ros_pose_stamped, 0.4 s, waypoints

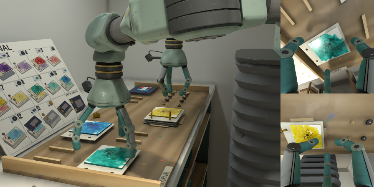R 421 -82 88, 0 0 -100, -52 -85 0, 47, tips 0 -34 147, 26 15 147, -26 15 147. L 470 348 59, 0 2 -100, 0 -100 -2, 130, tips 0 73 147, 63 -36 147, -63 -36 147. Base. Camera 201 937 325, 31 -92 -23, -95 -32 0
right_pose: {position: {x: 0.4210, y: -0.0824, z: 0.0876}, orientation: {x: -0.963, y: 0.271, z: 0.000, w: 0.002}}
right_gripper: {position: 0.0469}
right_thumb: {thumb_x: 0.0000, thumb_y: -0.0340, thumb_z: 0.1468}
right_index: {index_x: 0.0262, index_y: 0.0149, index_z: 0.1469}
right_middle: {middle_x: -0.0262, middle_y: 0.0153, middle_z: 0.1469}
left_pose: {position: {x: 0.4699, y: 0.3482, z: 0.0591}, orientation: {x: -1.000, y: -0.001, z: -0.001, w: 0.008}}
left_gripper: {position: 0.1300}
left_thumb: {thumb_x: 0.0000, thumb_y: 0.0729, thumb_z: 0.1472}
left_index: {index_x: 0.0633, index_y: -0.0365, index_z: 0.1469}
left_middle: {middle_x: -0.0632, middle_y: -0.0365, middle_z: 0.1469}
base: {forward: 0.0000, left: 0.0000, turn_left: 0.000}

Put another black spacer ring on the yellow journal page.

right_pose: {position: {x: 0.4175, y: -0.1247, z: 0.0868}, orientation: {x: -0.810, y: 0.587, z: 0.000, w: 0.002}}
right_gripper: {position: 0.0303}
right_thumb: {thumb_x: 0.0000, thumb_y: -0.0260, thumb_z: 0.1443}
right_index: {index_x: 0.0160, index_y: 0.0092, index_z: 0.1430}
right_middle: {middle_x: -0.0160, middle_y: 0.0094, middle_z: 0.1430}
left_pose: {position: {x: 0.4700, y: 0.3483, z: 0.0590}, orientation: {x: -1.000, y: -0.002, z: 0.001, w: 0.001}}
left_gripper: {position: 0.1301}
left_thumb: {thumb_x: 0.0000, thumb_y: 0.0726, thumb_z: 0.1472}
left_index: {index_x: 0.0631, index_y: -0.0363, index_z: 0.1469}
left_middle: {middle_x: -0.0634, middle_y: -0.0368, middle_z: 0.1469}
base: {forward: -0.0002, left: 0.0000, turn_left: 0.000}
